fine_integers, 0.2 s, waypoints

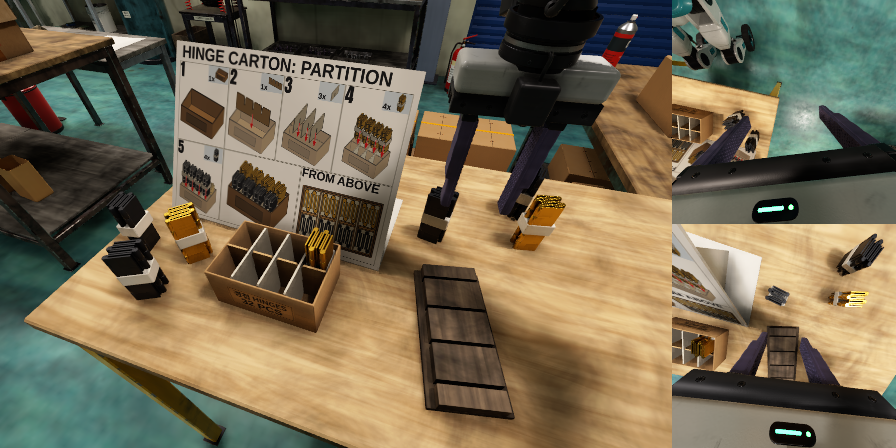R 445 -200 158, 1 0 -100, -27 -96 0, 61. L 376 462 256, 0 0 -100, 0 100 0, 128. Base. Head -3 45. Camera 151 -4 415, 71 -4 -71, -5 -100 0
44491,-20019,15825,31099,-4347,84,6098,37631,46166,25564,-2,31412,-7,12800,0,0,0,-530,7860

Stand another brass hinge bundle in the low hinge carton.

46596,-26534,15881,30979,-4843,75,6397,37637,46187,25558,0,31415,2,12800,-1,2,-2,-500,7860
